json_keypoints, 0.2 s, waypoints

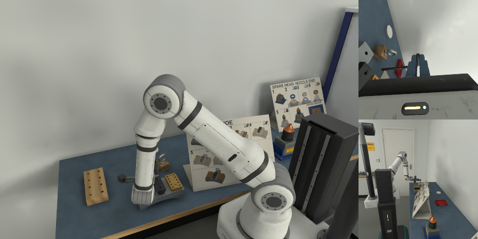R 267 -450 186, -45 -89 -5, 6 -8 99, 5. Base. Camera 543 343 806, -41 -78 -47, -88 47 0
{"arm": {"points": [320.8, -343.3, 191.1, 265.9, -449.2, 173.0, 267.5, -451.3, 198.3]}, "base": [0.0, 0.0, 0.000]}

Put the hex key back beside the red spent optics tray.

{"arm": {"points": [307.9, -381.2, 211.8, 251.0, -483.1, 182.0, 251.7, -487.3, 201.9]}, "base": [-0.1, 0.1, 0.000]}
